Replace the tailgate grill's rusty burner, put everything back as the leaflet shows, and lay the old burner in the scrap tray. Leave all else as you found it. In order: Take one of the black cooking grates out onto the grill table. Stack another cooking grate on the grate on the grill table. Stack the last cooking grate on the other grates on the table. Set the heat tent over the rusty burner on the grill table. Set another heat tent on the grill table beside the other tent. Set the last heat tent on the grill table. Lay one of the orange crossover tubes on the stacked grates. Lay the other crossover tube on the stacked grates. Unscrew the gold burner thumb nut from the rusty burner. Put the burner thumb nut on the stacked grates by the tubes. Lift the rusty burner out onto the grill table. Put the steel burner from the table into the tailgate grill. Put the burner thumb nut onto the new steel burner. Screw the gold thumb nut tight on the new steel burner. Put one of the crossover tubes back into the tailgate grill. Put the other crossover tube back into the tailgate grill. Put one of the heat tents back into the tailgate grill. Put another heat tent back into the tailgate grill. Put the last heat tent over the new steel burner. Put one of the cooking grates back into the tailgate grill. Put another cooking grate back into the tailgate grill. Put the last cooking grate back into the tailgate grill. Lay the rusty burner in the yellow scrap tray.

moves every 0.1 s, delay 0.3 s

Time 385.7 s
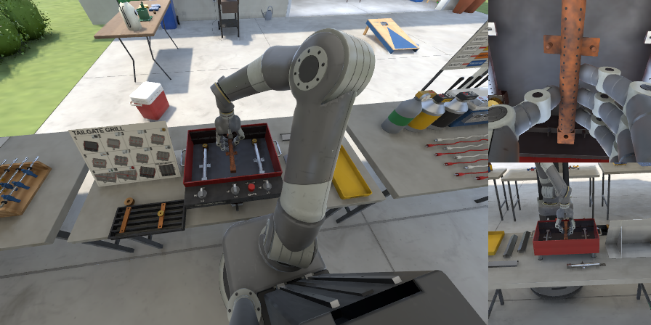C556 R482652385500600500401500488015t500478675i530517678m500517678r470517678e534535316 E485555

R524489527
R530495535
R531495536
R530494535
R529493534
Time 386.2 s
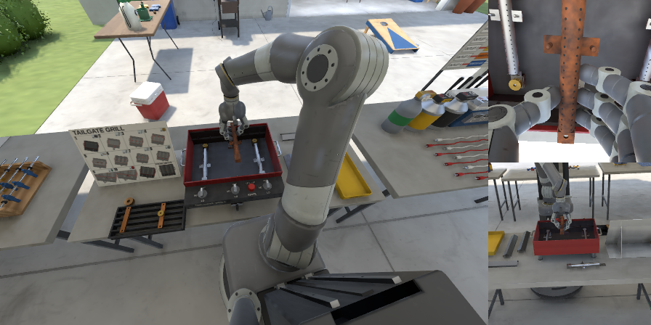C556 R491642395500600500401500488015t500478675i530517678m500517678r470517678e537536316 E485555

R531496532
R533499530
R534501529i500481492
R534501529
R533500528
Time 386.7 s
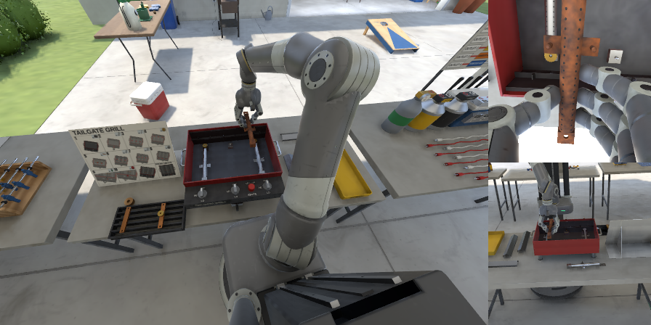C556 R508640414500600499401499488015t500478675i530517678m500517678r470517678e543542326 E485555

R533501527e512517516
R532502528
R532503529
R532502529
R531502527
